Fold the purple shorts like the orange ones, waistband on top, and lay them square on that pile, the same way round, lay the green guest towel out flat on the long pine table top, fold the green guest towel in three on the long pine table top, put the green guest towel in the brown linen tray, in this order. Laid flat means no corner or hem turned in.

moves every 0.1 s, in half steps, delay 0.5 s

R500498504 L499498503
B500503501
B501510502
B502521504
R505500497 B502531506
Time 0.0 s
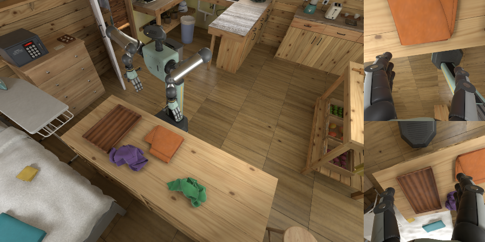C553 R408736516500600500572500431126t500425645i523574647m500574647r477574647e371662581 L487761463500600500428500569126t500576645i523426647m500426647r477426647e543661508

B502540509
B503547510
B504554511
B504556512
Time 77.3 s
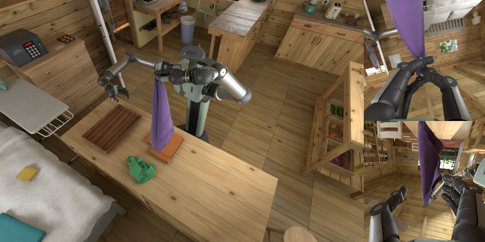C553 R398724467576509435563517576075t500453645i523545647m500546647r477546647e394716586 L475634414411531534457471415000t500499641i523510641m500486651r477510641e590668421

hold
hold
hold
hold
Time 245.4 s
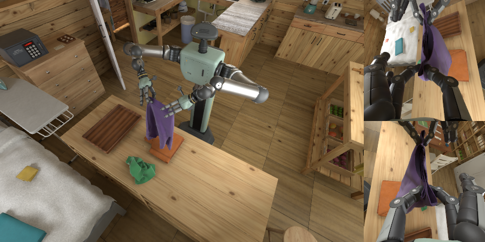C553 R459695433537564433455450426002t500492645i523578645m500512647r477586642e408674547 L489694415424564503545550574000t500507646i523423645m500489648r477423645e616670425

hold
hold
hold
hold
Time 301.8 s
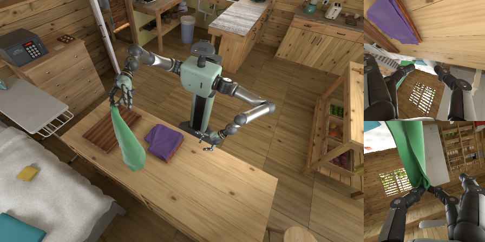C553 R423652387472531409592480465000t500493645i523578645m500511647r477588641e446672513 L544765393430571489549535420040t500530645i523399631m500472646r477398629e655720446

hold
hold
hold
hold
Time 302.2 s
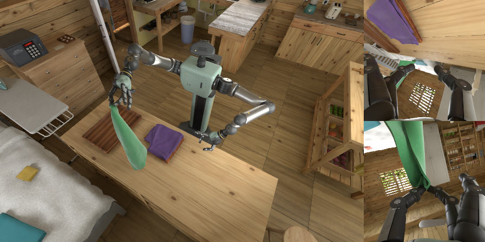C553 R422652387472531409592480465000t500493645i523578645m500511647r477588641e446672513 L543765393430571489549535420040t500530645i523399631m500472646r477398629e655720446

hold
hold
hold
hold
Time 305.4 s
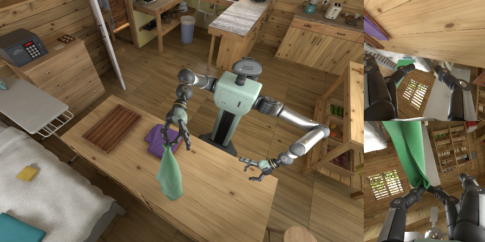C553 R494652332474531409592480467000t500493645i523578645m500511647r477588641e513672461 L615765340430571487550535421040t500530645i523399631m500472646r477398629e723720397

B503526501
B502519500
B501512500
hold
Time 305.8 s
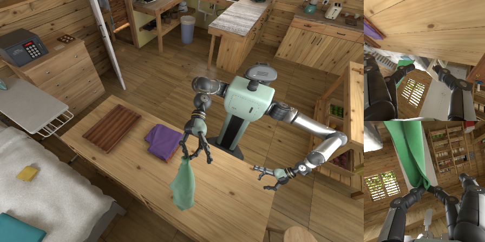C553 R513652319474531409592480467000t500493645i523578645m500511647r477588641e531672447 L633765327430570487550535421040t500530645i523399631m500472646r477398629e742720383

hold
hold
hold
hold
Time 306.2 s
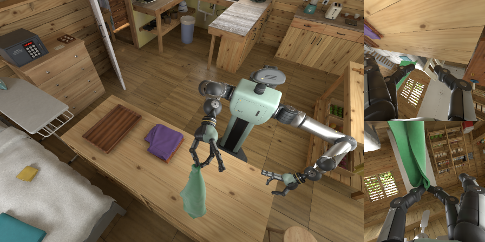C553 R521652312475531409592480467000t500493645i523578645m500511647r477588641e541672440 L642765321430571487550535421040t500530645i523399631m500472646r477398629e752720376

hold
hold
hold
hold
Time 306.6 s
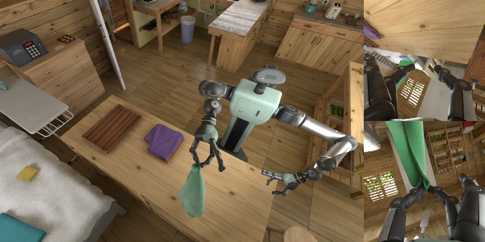C553 R521652312475531408592479467000t500493645i523578645m500511647r477588641e542672439 L642764321430571487550535421040t500530645i523399631m500472646r477398629e753720376

hold
hold
hold
hold
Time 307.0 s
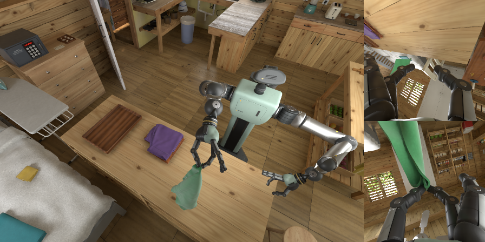C553 R522652312475531408592480468000t500493645i523578645m500511647r477588641e542672439 L643765321430571487550535421040t500530645i523399631m500472646r477398629e753720376

hold
hold
hold
hold
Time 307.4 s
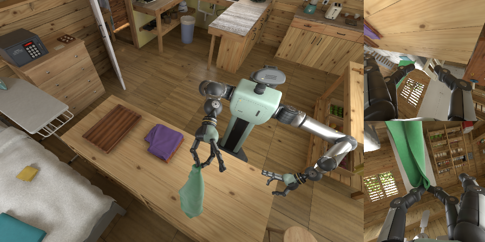C553 R522652312475531408592480468000t500493645i523578645m500511647r477588641e542672439 L642765321430571487550535421040t500530645i523399631m500472646r477398629e753720376

hold
hold
hold
hold
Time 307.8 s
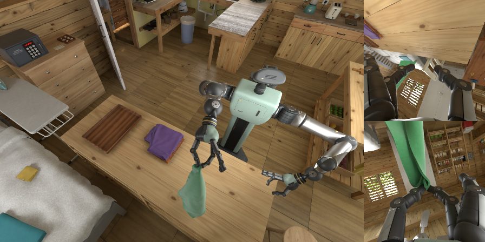C553 R522652312475531408592480468000t500493645i523578645m500511647r477588641e542672439 L642765321430571487550535421040t500530645i523399631m500472646r477398629e753720376

hold
hold
hold
hold
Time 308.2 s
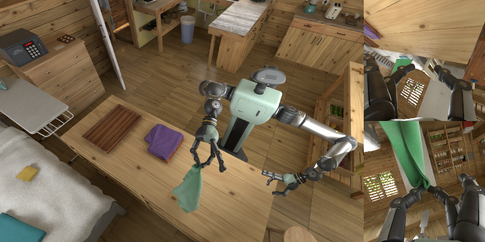C553 R522652312475531408592480468000t500493645i523578645m500511647r477588641e542672439 L642765321430571487550535421040t500530645i523399631m500472646r477398629e753720376

hold
hold
hold
hold
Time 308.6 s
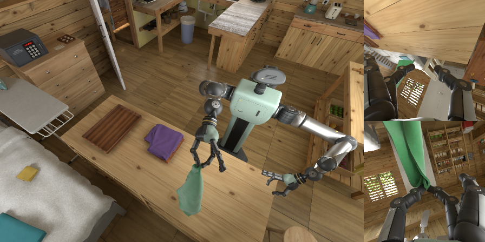C553 R522652312475531408592480468000t500493645i523578645m500511647r477588641e542672439 L642765321430571487550535421040t500530645i523399631m500472646r477398629e753720376

hold
hold
hold
hold
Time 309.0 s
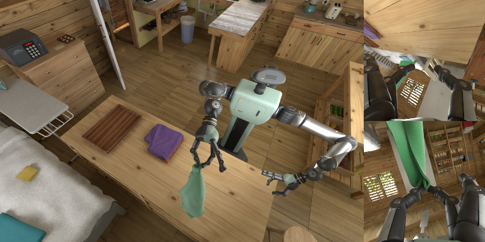C553 R522652312475531408592480468000t500493645i523578645m500511647r477588641e542672439 L642765321430571487550535421040t500530645i523399631m500472646r477398629e753720376

hold
hold
hold
hold
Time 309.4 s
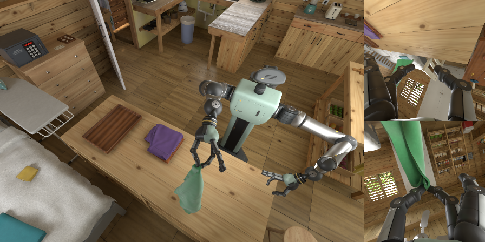C553 R522652312475531408592480468000t500493645i523578645m500511647r477588641e542672439 L642765321430571487550535421040t500530645i523399631m500472646r477398629e753720376

hold
R503498517 L496500505497506504500t500502500m500497500
R507496528 L491502505495512507500t500506500m500494500
R508496544499498498500 L488506507491518509500t500509500m500490500
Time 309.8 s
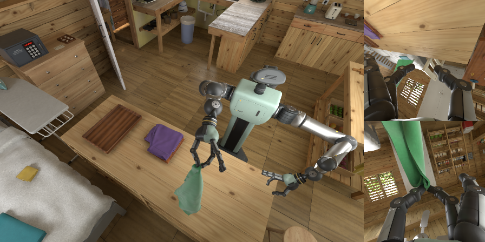C553 R522652312475531408592480468000t500493645i523578645m500511647r477588641e542672439 L642765321430571487550535421040t500530645i523399631m500472646r477398629e753720376

R510494556 L483506507489522513500t500512500m500489500
R509496561 L482506508488524516500t500511500m500490500
R511494560499498498500 L480506509488524516500
R511494558 L481508506489524513500
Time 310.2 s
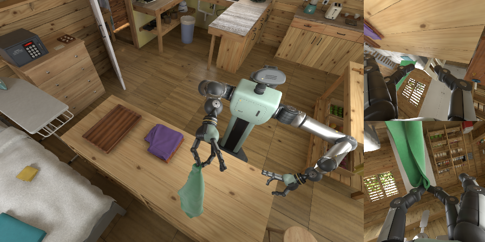C553 R522652313475531408592480468000t500493645i523578645m500511647r477588641e541672440 L642765321429569488547535419042t500531645i523399631m500471646r477398629e753720376

R511494558 L480510504489526513500
R510494556501498497500 L480510504488526516500
R509492557 L481510506488526516500
R511492560499498498500 L481508506490524515500
